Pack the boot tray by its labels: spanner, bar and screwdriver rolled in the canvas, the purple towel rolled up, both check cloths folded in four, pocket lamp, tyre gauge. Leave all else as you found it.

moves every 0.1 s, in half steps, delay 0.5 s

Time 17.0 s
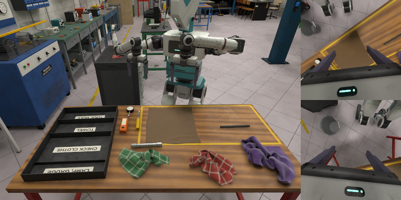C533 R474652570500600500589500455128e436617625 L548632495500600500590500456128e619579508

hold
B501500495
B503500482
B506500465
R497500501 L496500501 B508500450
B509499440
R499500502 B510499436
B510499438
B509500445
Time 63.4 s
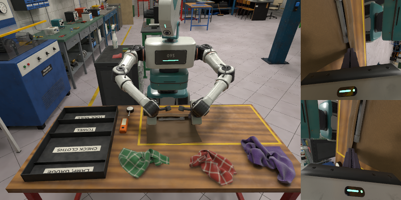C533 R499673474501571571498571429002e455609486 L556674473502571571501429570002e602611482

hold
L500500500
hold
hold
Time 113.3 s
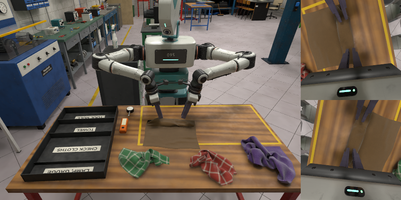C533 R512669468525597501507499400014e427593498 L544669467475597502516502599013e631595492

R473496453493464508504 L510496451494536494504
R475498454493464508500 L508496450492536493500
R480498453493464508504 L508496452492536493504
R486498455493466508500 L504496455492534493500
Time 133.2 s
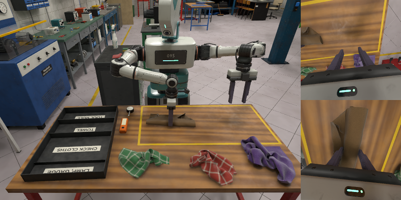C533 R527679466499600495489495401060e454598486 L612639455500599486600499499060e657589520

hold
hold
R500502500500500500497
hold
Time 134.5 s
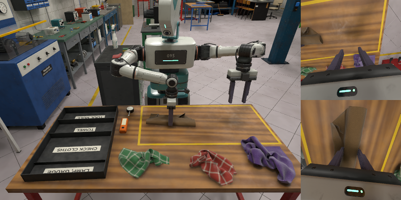C533 R527679466499600494488494401055e454598486 L612639455500599486600499499060e657589520

R498480499503500499496
R498480499
R498480499502500501496
R497478501502498501500
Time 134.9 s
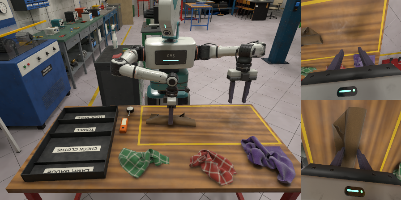C533 R527676466499600496489496401046e455597486 L612639455500599486600499499060e657589520

R496472501500498500496
R500506500500500500500
R504520499500502500496
hold
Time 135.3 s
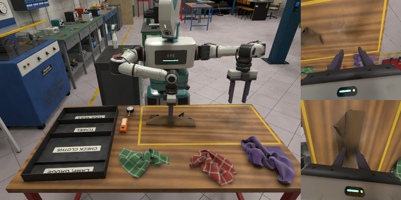C533 R526672467499600497489497401038e454596486 L612639455500599486600499499060e657589520

R500498500500500500496
hold
R500500500500500500496
hold
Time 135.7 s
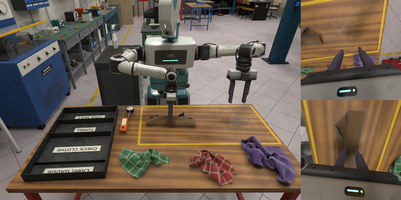C533 R526669467499600497490497401034e453594486 L612638455500599486600499499060e657589520

R500502500500500500496
hold
R500500500500500500496
hold
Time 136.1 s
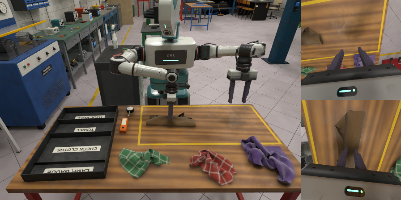C533 R526670467499600498489498401026e454595486 L612639455500599486600499499060e657589520

R500500500500500500497
hold
R500500500500500500497
hold
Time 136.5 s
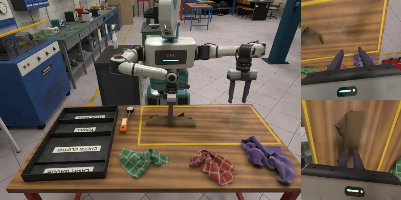C533 R526671467499600498489498401014e454595486 L612639455500599486600499499060e657589520

R501500498500500500527
R505500497500498500500
R509500499500498500534
R511500497502496501500
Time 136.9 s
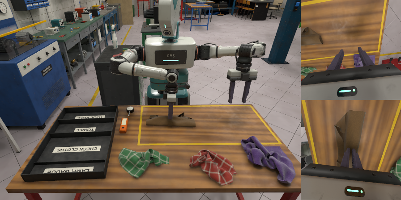C533 R526671467499600498489498401011e454595486 L612639455500599486600499499060e657589520

R516500497502496501524
R518500496501496498500
R521498494501496498506
R523500493502496501500
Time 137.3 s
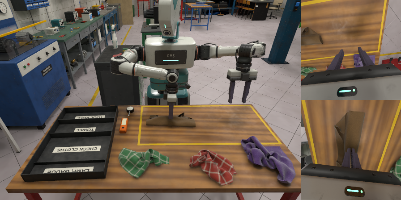C533 R527671466499600498490498401011e454595486 L612639455500599486600499499060e657589520

R523500493502496501507
R519500494500496500500
R516500495500498500507
R516502495500498500500
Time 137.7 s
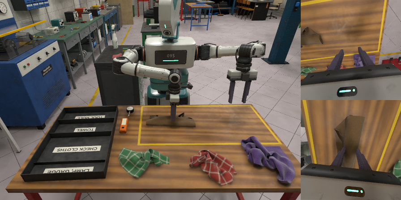C533 R530671466499600499493499400046e457595485 L612639455500599486600499499060e657589520

R515502494501498498506
R509500497501498498500
R504502499500498500500
R500506500
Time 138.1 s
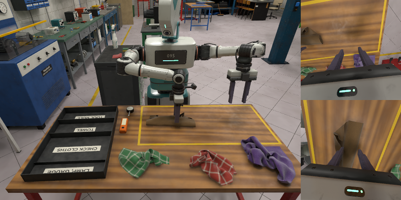C533 R535670464499600500496500400066e463596485 L612639455501599486600499499060e657589520

R499512502
R499520502
R500526500
R500528500
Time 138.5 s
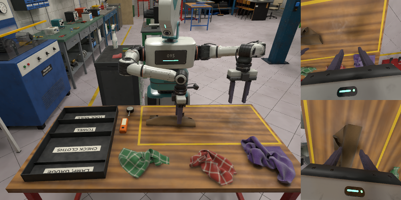C533 R538671463500600501497501400072e466597484 L612639455500599486600499499060e657589520

R500526500
R500520500
R501512498500500500508
R500504500
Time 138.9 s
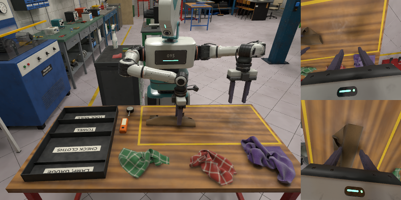C533 R538673464499600500498500400072e466598484 L612639455500599486600499499060e657589520

R503502505500500500516
R504502508
R506500508500500500508
R507500511
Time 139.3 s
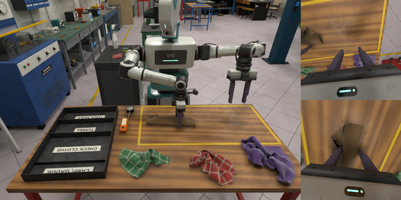C533 R538679464499600500498500400072e466601484 L612639455500599486600499499060e657589520

R508500513500500500508
R508500513
R508500513500500500508
R508500513
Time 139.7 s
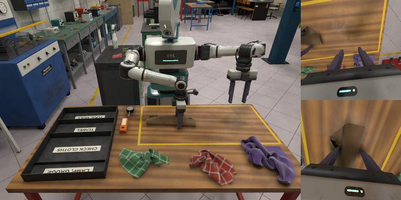C533 R538680464499600500498500400088e467601484 L612639455500599486600499499060e657589520

R508498513500500500509
R507500511
R508500509500500500508
R506500508
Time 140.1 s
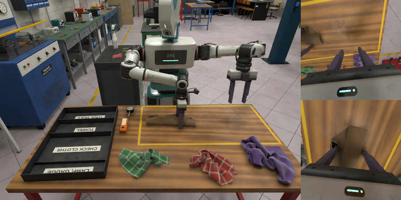C533 R540680467499600500498500400112e467601484 L612639455500599486600499499060e657589520

R503500505
R501500503
hold
hold
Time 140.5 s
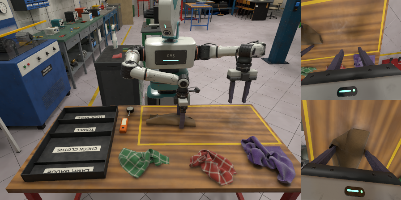C533 R542680470499600500498500400121e469601484 L612639455500599486600499499060e657589520

hold
hold
hold
hold
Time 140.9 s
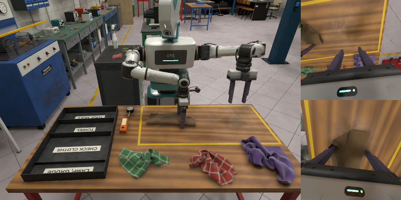C533 R542680471499600500498500400128e469601484 L612639455500599486600499499060e657589520

R504496499492500499500
R509490499481500500500
R515486501477500501500
R518486502477500499500
R520486504479500499500
R521488507485500499500
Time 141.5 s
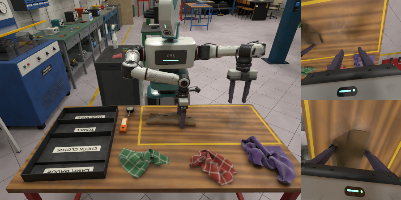C533 R542680471499600500498500400128e469601484 L612639455500599486600499499060e657589520

R523494508492500499500
R525498508
R528500510
R534500511500500500500
